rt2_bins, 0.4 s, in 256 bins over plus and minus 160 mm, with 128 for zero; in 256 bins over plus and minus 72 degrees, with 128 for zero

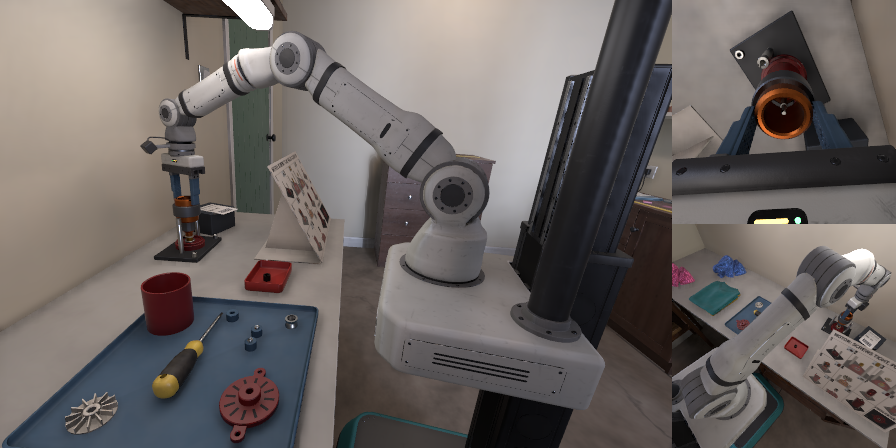R 740 -126 934, 0 0 -100, 98 -22 0, 58. Base. Camera 156 613 1164, 19 -93 -31, -97 -22 6

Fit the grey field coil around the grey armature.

0 128 128 120 128 128 128 143 128 128 128
